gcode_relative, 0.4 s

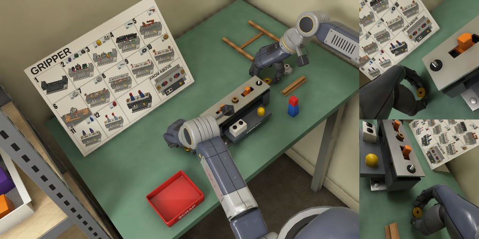R 610 -226 18, 0 0 -100, 71 71 0, 27, tips 16 26 124, 24 66 125, 6 69 125, -10 43 56, -22 42 51. L 589 102 17, 0 0 -100, -100 0 0, 27, tips 15 -26 124, 24 -67 125, 6 -67 125, -10 -43 56, -22 -42 51. Base. Camera 37 369 940, 55 -26 -79, -60 -79 -16

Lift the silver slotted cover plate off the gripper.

T1 G91 G1 X0.2 Y-0.3 Z3.3 A0.0 B0.0 C0.0 S36.0
T1 M100 (thumb) 0.0 -1.4 0.0
T1 M100 (index) -0.5 2.5 -0.1
T1 M100 (middle) 0.1 1.4 0.0
T1 M100 (ring) 0.1 -1.3 4.3
T1 M100 (little) 0.0 -1.9 4.1
T2 G91 G1 X0.0 Y-0.1 Z4.1 A0.0 B0.0 C0.0 S36.7
T2 M100 (thumb) -0.1 1.4 0.0
T2 M100 (index) 0.0 -2.4 0.0
T2 M100 (middle) 0.0 -1.9 0.0
T2 M100 (ring) 0.1 0.9 5.5
T2 M100 (little) -0.2 0.8 3.8
